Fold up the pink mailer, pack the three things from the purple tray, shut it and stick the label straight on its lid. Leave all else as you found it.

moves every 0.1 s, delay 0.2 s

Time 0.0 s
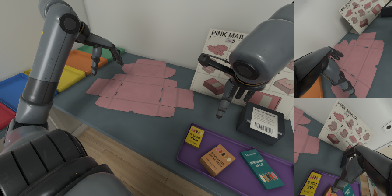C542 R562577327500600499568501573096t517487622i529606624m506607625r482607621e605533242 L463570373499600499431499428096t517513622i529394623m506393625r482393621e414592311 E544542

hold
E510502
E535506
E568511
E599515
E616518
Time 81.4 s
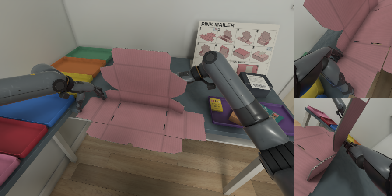C541 R529608373475597505405475518028t557604574i533642596m506653602r478645597e588591289 L437614370500600500434500424096t516513621i529394624m506392624r482394621e383545275 E509541

R497505490t504498500 Lm500507501
R497506491500500499500 Lt502486504i500506502m500505501
R497507492500500499500t504499500 Lt502493503i500502501m500502501
R497508492t502499500 Lt502498501i501500500m500500501
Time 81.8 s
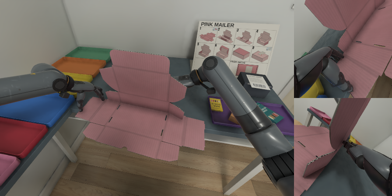C541 R528610368476597505405476517029t560603574i533642596m506653602r478645597e590594286 L437614370499600499434499425091t515506623i528400625m506396625r482394621e383545275 E509541

R497507494 Lt502501500i500499499m500499500
R498505497t502499500 Lt502502500i500497499
R499502499 Lt502503500
Rt502500500 Lt503504499i501495499m500499500
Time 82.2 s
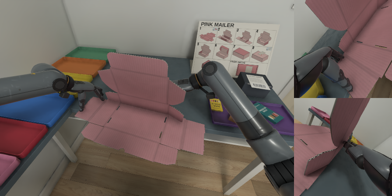C541 R527612366476597504405476518028t557603574i533642596m506653602r478645597e591596284 L437614370500600500434500425091t514506624i528401626m506396625r482394621e383545275 E509541

Lm500499500
R500500502t504499500 Lt503504499
R501496508t504498499 Lm500499500
R502492515t501500500 Lt502503499i500498499
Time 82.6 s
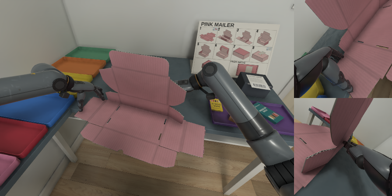C541 R527612365476597504404476517028t559603574i533642596m506653602r478645597e591596284 L437614370500600499434499425095t515508623i529397624m506395625r482394621e383545275 E509541

R504491518t502499500
R505492520
R506494522501500501500t501500500 Lt502503500
R507497523501501501500 L499507499
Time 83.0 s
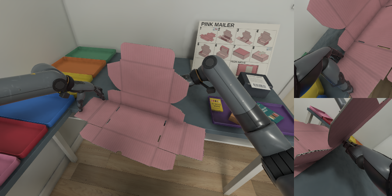C541 R529609373476597504404476517029t560602574i533642596m506653602r478645597e588591289 L437614370500600500434499425096t515509623i529396624m506395625r482394621e383545275 E509541

R508501524500503500500t499501500
R510503525500504500500t499500500
R510505525500504500500t498501500
R510507524501504500500t497501500
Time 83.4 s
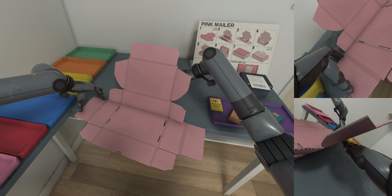C541 R533608383475597505405475520029t560602574i533642596m506653602r478645597e583584294 L437614370500600500434500424096t515509623i529396624m506395625r482394621e383545275 E509541

R509510521501504500500t495502500
R509513519501505501500t499500500
R508515518501505502500
R507517516501504502500
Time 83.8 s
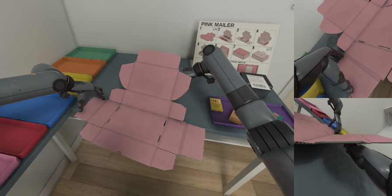C541 R537612392475596507407474526027t557604574i533642596m506653602r478645597e578578299 L437614370500600500435500424096t515509623i529396624m506395625r482394621e383545275 E509541

R506518513501504502500
R505517511501503501500
R503511507
R500504502500501500500
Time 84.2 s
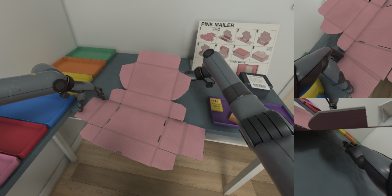C541 R540620398472595510410470531028t558603574i533642596m506653602r478645597e570572303 L437614370499600500435499424096t515509623i529396624m506395625r482394621e383545275 E509541

R500501501
hold
hold
hold
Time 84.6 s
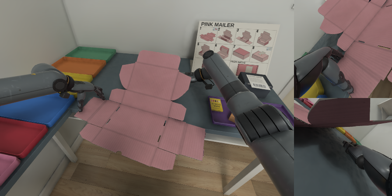C541 R540621398472595510410470532028t558603574i533642596m506653602r478645597e570571303 L437614370499600500435499424096t515509623i529396624m506395625r482394621e382545275 E509541

hold
hold
Le498510499
Le497517498
Le497519498
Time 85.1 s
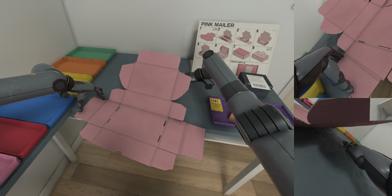C541 R540621398472595510410470532028t558603574i533642596m506653602r478645597e570571303 L437614370499600500435499424096t515510623i529396624m506395625r482394621e382547275 E509541

Le497521497
Le497523497
Le499527497
Le499529496
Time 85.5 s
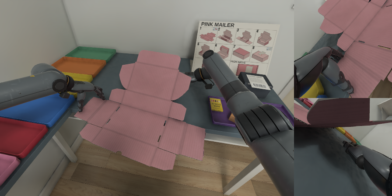C541 R540621398472595510410470532028t558603574i533642596m506653602r478645597e570571303 L437614370500600500435500424096t515510623i529396624m506394625r482394621e381555273 E509541

Le501534497
Le503537498
Re501501500 Le506540498
Le510543499
